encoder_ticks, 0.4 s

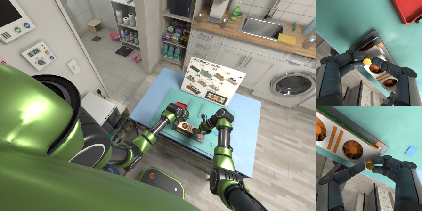R joints -9 17 70 36 -105 65, 517 -89 77, 0 0 -100, 62 -79 0, 12, tips 0 -17 128, 12 13 131, -12 12 130. L joints -14 3 88 20 -56 147, 523 76 75, -1 1 -100, 76 -66 -1, 11, tips 0 13 129, 12 -15 130, -12 -16 130. Torso joints 825. Base. Camera 97 32 956, 47 24 -85, 46 -89 0
1944,2238,2846,2453,848,2787,12,0,-17,128,12,13,131,-12,12,130,1883,2082,3045,2276,1415,3725,11,0,13,129,12,-15,130,-12,-16,130,825,0,0,2048

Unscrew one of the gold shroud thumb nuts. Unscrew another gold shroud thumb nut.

1943,2115,3008,2455,1232,3344,12,0,-16,128,12,13,130,-12,11,129,1937,2183,2918,2500,1044,3066,15,0,15,129,12,-16,130,-12,-16,131,825,0,0,2048
